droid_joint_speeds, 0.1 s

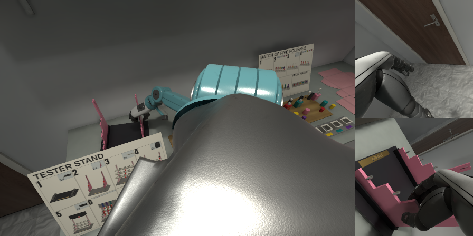R joints -4 35 17 73 68 -48 -77, 400 -524 105, 22 -24 -95, 84 54 5, 22, tips 15 28 124, 20 65 125, 5 65 125. L joints 75 43 -36 119 61 -115 51, 443 235 552, 0 0 -100, -100 0 0, 96, tips 15 12 123, 21 -106 124, 4 -106 125. Torso joints 496. Base. Head -71 50. Camera 47 -73 750, 21 -61 -76, -95 -32 0

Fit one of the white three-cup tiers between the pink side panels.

[-0.10, 0.08, 0.06, 0.28, -0.07, -0.11, 0.26, 0.77, 0.000, 0.000, 0.000, 0.000, 0.000, 0.000, 0.000, 0.000, 0.000, 0.00, 0.00, 0.00, 0.00, 0.00, 0.00, 0.00, 0.00, 0.000, 0.000, 0.000, 0.000, 0.000, 0.000, 0.000, 0.000, 0.000, 0.000, 0.000, 0.000, 0.00, 0.00, 0.00]
